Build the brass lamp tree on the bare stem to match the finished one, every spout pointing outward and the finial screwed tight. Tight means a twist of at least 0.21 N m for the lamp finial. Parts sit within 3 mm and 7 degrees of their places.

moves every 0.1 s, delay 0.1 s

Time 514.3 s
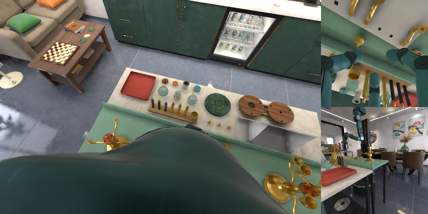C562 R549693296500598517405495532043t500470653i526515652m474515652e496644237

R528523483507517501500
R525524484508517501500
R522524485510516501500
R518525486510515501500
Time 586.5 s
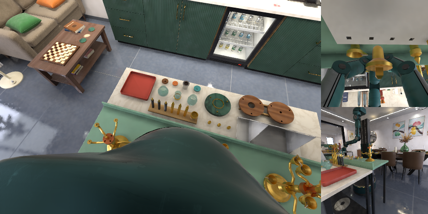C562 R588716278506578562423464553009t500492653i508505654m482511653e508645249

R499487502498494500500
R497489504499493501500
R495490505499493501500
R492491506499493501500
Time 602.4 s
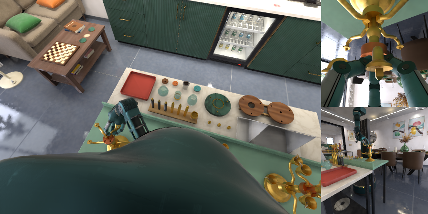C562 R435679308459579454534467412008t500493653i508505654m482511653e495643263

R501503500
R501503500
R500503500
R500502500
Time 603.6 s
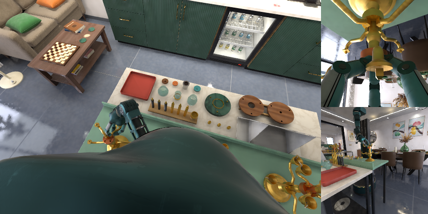C562 R436682308459579454534467412009t500493653i508505654m481511653e496644262

hold
Ri500500499
Rt500497499i503502500
hold
Rt500497500
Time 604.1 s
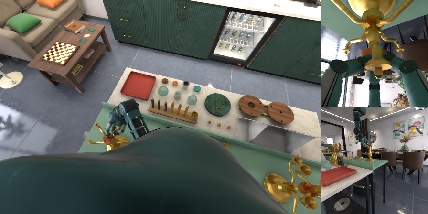C562 R436682308459579454534467412012t500489652i510506653m482511653e496644262

Rt500497500i503501500
Rt500497500i503501500
Rt500497500
Rt500496500i503501500
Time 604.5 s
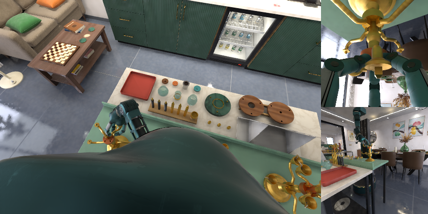C562 R436682308459579454534467412018t500485652i514508654m482511653e496644262

Rt500496500
Rt500495500i503501499
Rt500495501
Ri503501500
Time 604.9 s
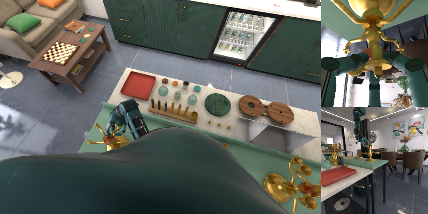C562 R436682308459579454534467412024t500479652i516509653m482511653e496644262

Ri503501499
Rt500499500i503502500
hold
R500499500
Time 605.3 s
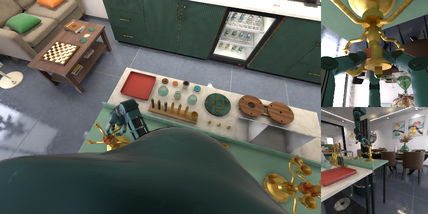C562 R436682308459579454534467412028t500477653i519511652m482511653e496644262

R501497500
R502495501
R502494502
R503494502
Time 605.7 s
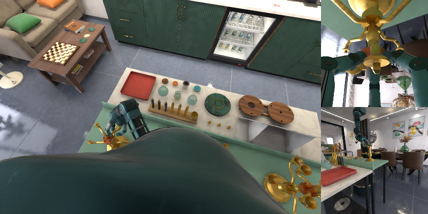C562 R436681309459579454534467412028t500476653i520512653m482510653e496643262

R503495501
R503495501
R502495501
R502494501
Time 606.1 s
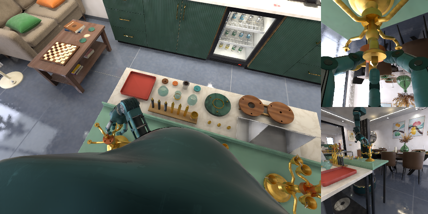C562 R437679309459579454534467412028t500476653i520512653m482510653e496643263

R502494501
R502494502
R503494502
R504492502
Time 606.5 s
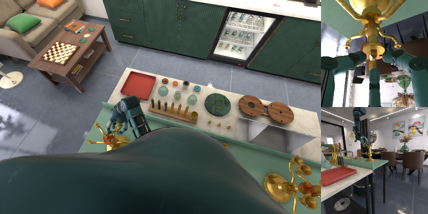C562 R438677310459579454534467412028t500476653i520512653m482510653e496643263

R505491503
R504491503
R504492502
R503493502
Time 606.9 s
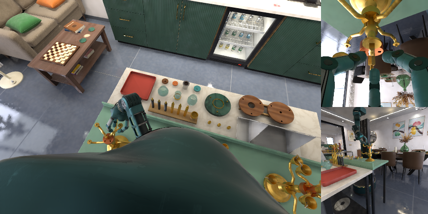C562 R440673311459579454534467412028t500476653i520512653m482510653e495643265

R502494502
R501496501
hold
hold
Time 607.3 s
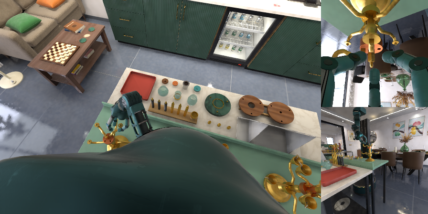C562 R441671311459579454534467412028t500476653i520512653m482510653e495643266

hold
R500495499t500502499i498499499m501499499
R500489499t500505498i494496497m506497497
R500487500499503500500t500501500i498499500m501500500
R501489501498506499500t500503499i496498498m503498498
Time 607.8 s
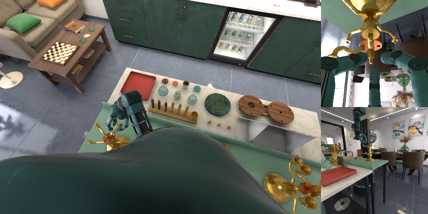C562 R441668311459579454534467412021t500479651i517510651m485508651e495643266

R502491501498509499500t500505498i493496497m506497497
R504492501498511498500t500500501i501501501m497502501
R507494501497514497500
R509496501496517497500
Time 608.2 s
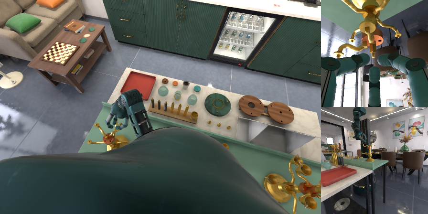C562 R442664312454578458521464409018t500481651i515508651m486508651e495643266

R511498502495518497500
R513500503495518497500
R515502504495518496500
R516504503495518496500
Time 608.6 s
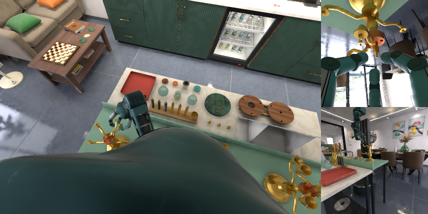C562 R446664313448578466495457410024t500480653i518510652m483510652e497643264

R516505502494518497500
R517507502494518497500
R518508502494518497500
R518508502495518497500
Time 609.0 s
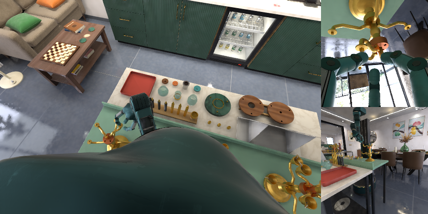C562 R453666314443578474471451418024t500480653i518510652m482510652e499644260

R519509502495519497500
R519509502495519498500
R518509502495518498500
R518510501495518498500
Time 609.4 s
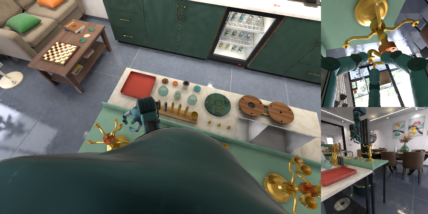C562 R461670315440578484449446433024t500480653i518510652m482510652e501645256

R518510501495518498500
R519510500494519499500
R519510500495519499500
R519510500495518499500
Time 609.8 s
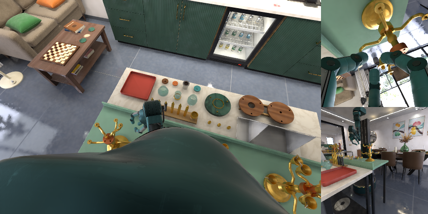C562 R468674316438578494432443453024t500480653i518510652m482510652e502645252

R519509500495518499500
R519510501495519499500
R519511501496519500500
R519511500496519500500
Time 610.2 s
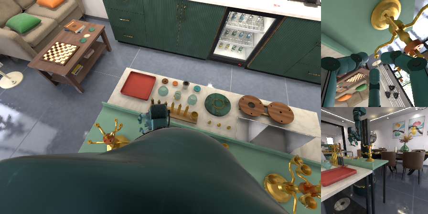C562 R476678317439579505423441477024t500480653i518510652m482510652e503645248

R519510500496519500500
R519510500496519500500
R518510499496518501500
R518510499496518501500
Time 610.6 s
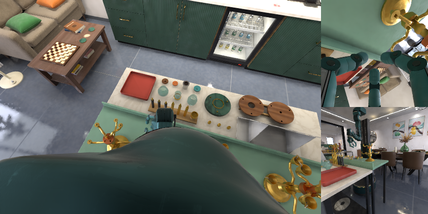C562 R484682317441579517420440502024t500480653i518510652m482510652e503645244

R518510499496519501500
R518509499496519501500
R519509499496519502500
R519509498497519502500
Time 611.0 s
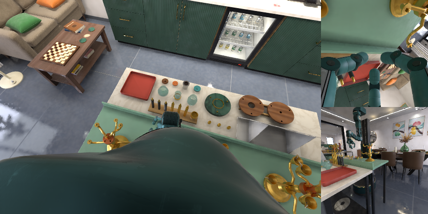C562 R492686317445579528425439526024t500480653i518510652m482510652e502645242

R518509498497519502500
R517509497497519502500
R517508498497519503500
R517508498497519503500
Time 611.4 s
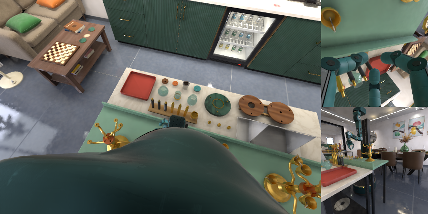C562 R500690316452578539438438548024t500480653i518510652m482510652e501644239

R517508497497519503500
R517508496497519503500
R517507496497518504500
R516507497497518504500
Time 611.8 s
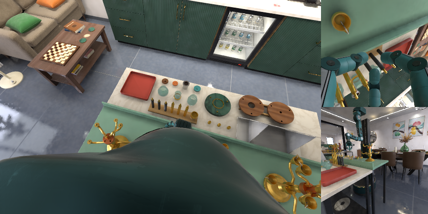C562 R507693315460578548456438565024t500480653i518510652m482510652e499644238

R516507497497519504500
R516507497498519504500
R516506497498519505500
R515506496498518505500
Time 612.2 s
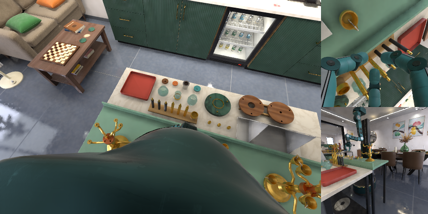C562 R514696314469577555479438576024t500480653i518510652m482510652e497644238

R515506496498518505500
R514506496498519505500
R514506496498519505500
R513506496498518506500
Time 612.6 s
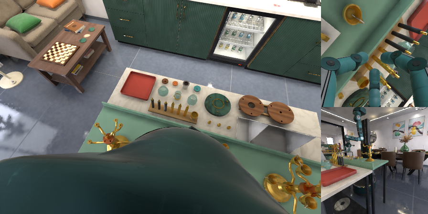C562 R520699313478577560505440579024t500480653i518510652m482510652e496644238

R513505495498518506500
R513505494499518506500
R513505494499518506500
R513505494499518507500
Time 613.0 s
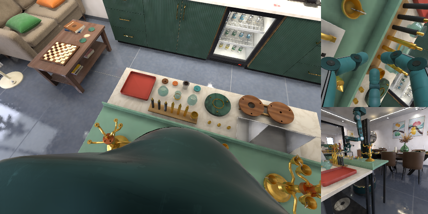C562 R526701311487577563530443576024t500480653i518510652m482510652e495644239

R512504495499518507500
R512504495499518507500
R512503494499518507500
R511503494499517507500
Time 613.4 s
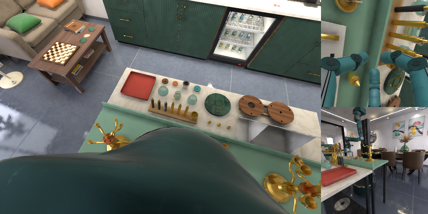C562 R531703309496577564555448566024t500480653i518510652m482510652e494644240

R506502496500511505500
hold
hold
hold
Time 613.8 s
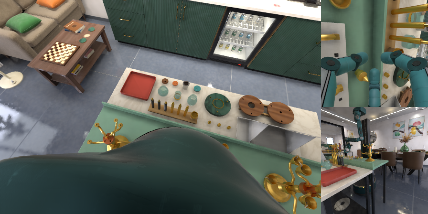C562 R534703307500577564566452558024t500480653i518510652m482510652e493644241

R505501498500507503500
R509502495500514506500
R511502494500517508500
R509503494500517508500
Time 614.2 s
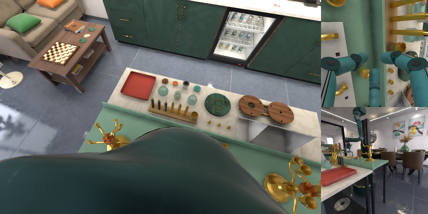C562 R536704306504577564575455549024t500480653i518510652m482510652e493644241

R509503494500518508500
R509503494500518509500
R509503494501517509500
R509503493501517509500
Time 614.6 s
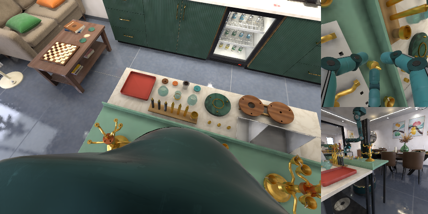C562 R540705304510578562590466528024t500480653i518510652m482510652e492644243

R509503493501517509500
R508503493501517509500
R508502494502517509500
R508502494502517510500
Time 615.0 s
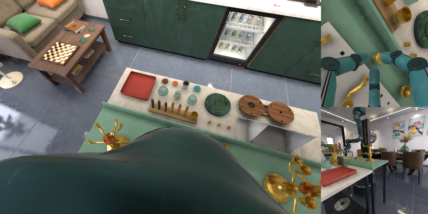C562 R544706301515578561597478505024t500480653i518510652m482510652e492644244

R508503494502516510500
R508503494502516509500
R507502494502516509500
R506501494503517510500
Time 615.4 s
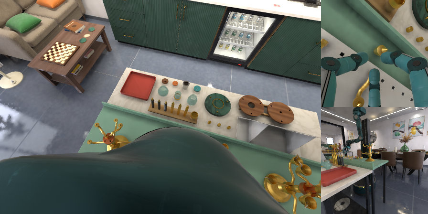C562 R547707298518579559598492481024t500480653i518510652m482510652e492644246

R506502494503516510500
R506502494503516511500
R507502494503516511500
R506503494503516510500
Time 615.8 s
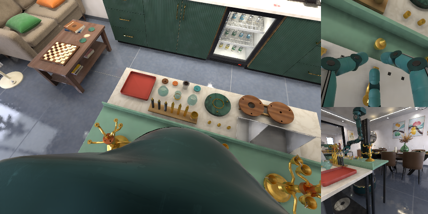C562 R550708296519579558591508459024t500480653i518510652m482510652e492644247

R505503494504516510500
R503503494504515511500
R504502494504515511500
R504503495504515511500
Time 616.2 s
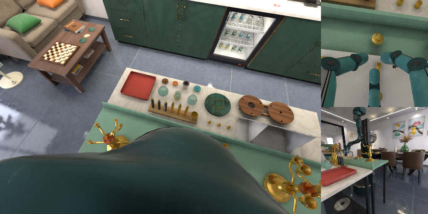C562 R552709293520579558577523441024t500480653i518510652m482510652e492644248

R504503495505515511500
R504503495505515511500
R504503495505515511500
R503504495505515511500
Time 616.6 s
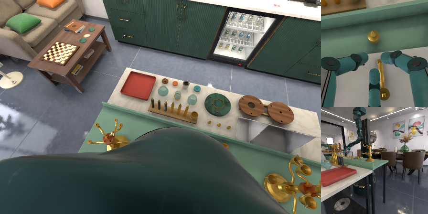C562 R553710291520578559558539428024t500480653i518510652m482510652e492644249

R502504495505515512500
R501504496505514512500
R501504497506514512500
R501504497506514512500
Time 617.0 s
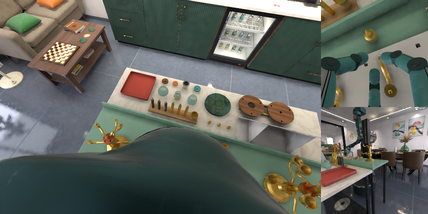C562 R554712289519577561535553422024t500480653i518510652m482510652e493644250

R502504497506514512500
R501505497506513512500
R501505497506513511500
R500505497506513511500
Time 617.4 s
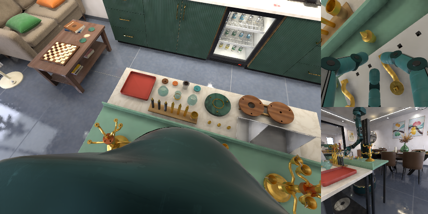C562 R555714288518575564509563423024t500480653i518510652m482510652e493644251

R500505497505511510500
R500504498504509509500
R501504499504508508500
R500504500503506506500
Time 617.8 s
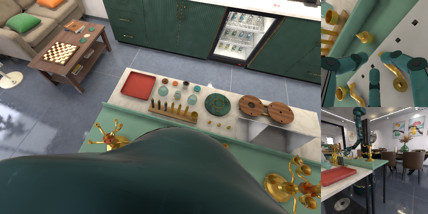C562 R555715287517573566488569428024t500480653i518510652m482510652e494644251

R500508499502504503500
R500510500
R501508500500500500500
hold
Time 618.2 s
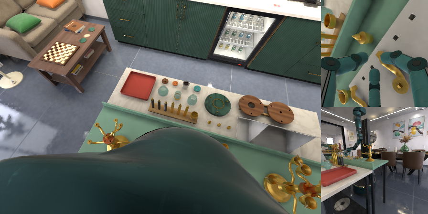C562 R555719287518571568482570431024t500480653i518510652m482510652e495645251

hold
hold
hold
R499502501
R500505502
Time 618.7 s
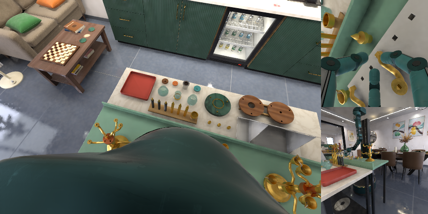C562 R555719287517572568482570431024t500480653i518510652m482510652e496645250

R500507502
R500508502500499500500
R500507502
R500506501
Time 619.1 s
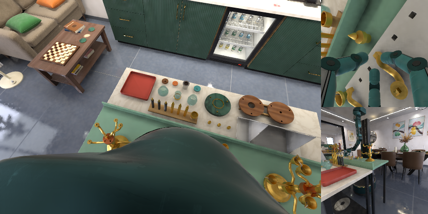C562 R555722288517572568483570430024t500480653i518510652m482510652e498645250

hold
hold
hold
Rt500496500
hold
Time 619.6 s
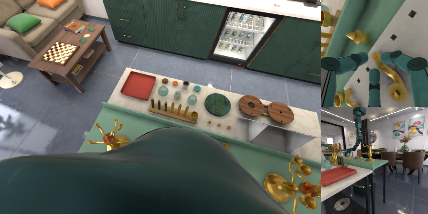C562 R555723288517572568483570430024t500479653i518510652m482510652e500645249

Rt500496500
hold
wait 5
R500502501
R500504501
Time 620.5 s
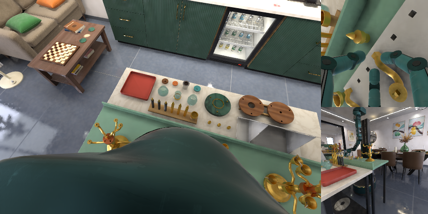C562 R555723288517572568483570430027t500475653i518510652m482510652e500645249

R500505500
R500505500
R500505500
R500504500
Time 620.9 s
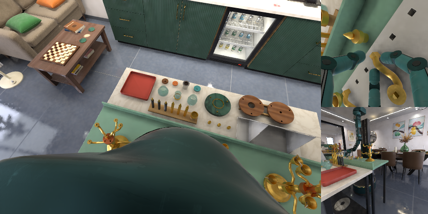C562 R555725288517572568483570430027t500475653i518510652m482510652e502645249

R500504500
R500505500
hold
hold
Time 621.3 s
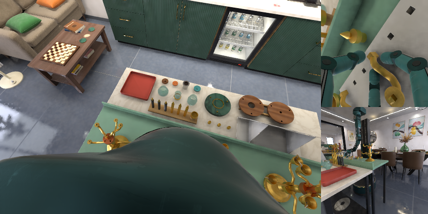C562 R555727288517572568483570430027t500475653i518510652m482510652e504645248

hold
hold
Ri497499500m503499500
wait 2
Ri497499500m503499500
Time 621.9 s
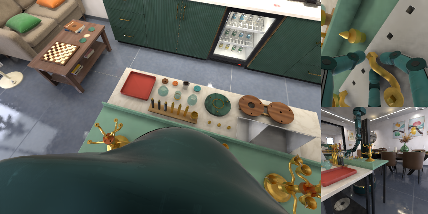C562 R555727288517572568483570430025t500475653i516509652m484509652e505645248

hold
Ri497499500m503499500
Ri497499500m503499500
hold
Ri497499500m503499500
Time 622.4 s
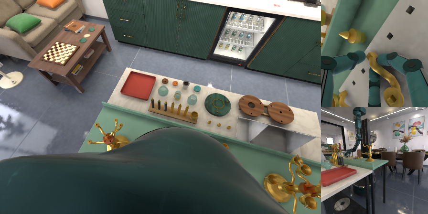C562 R555727288517572568483570430019t500475653i512507652m488507652e505645248

hold
Ri497499500m503499500
hold
hold
R500501500i497498500m503498500
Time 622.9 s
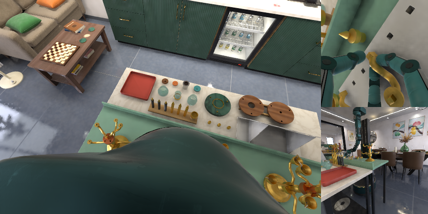C562 R555727288517572568483570430017t500475653i511506653m489506653e505645248

R500502500
R501502500
Ri496498499m504498499
hold
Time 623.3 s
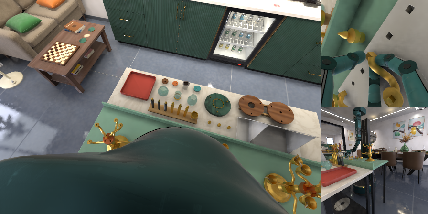C562 R555728288517572568483570430014t500475653i509505654m490505654e506645248

hold
Ri499500499m502499499
Ri500500499
hold
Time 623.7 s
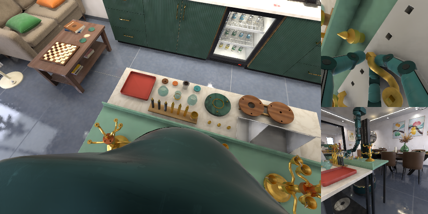C562 R555728288517572568483570430013t500475653i508505654m491505654e506645248

Rm501499499
Ri497498498
Ri496498498
hold
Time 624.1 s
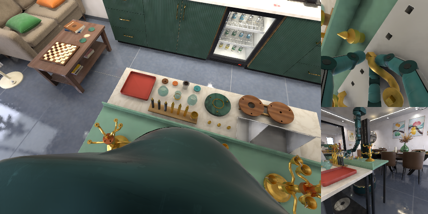C562 R555728288517572568483570430014t500475653i509505653m491505654e506645248

hold
hold
R500499500
R500498500
